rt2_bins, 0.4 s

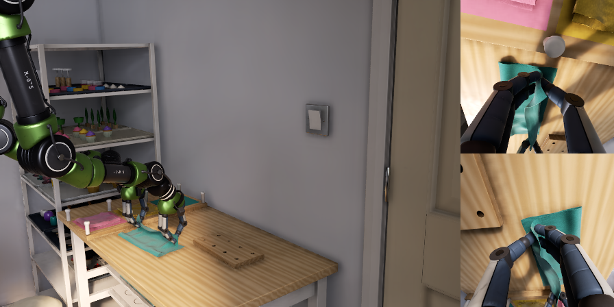R 535 -94 818, 3 6 -100, -100 3 -3, 0, tips 0 -8 146, 12 4 148, -12 4 148. L 507 107 817, 4 -5 -100, 99 13 3, 0, tips 0 7 146, 12 -3 147, -12 -4 148. Base. Camera -136 -1302 1383, 59 78 -21, 80 -61 -3

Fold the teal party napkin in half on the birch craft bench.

0 131 129 124 128 128 130 255 128 128 128 128 128 128 128 128 128 130 128 124 128 128 128 255 128 128 128 128 128 128 128 128 128 128 128 128
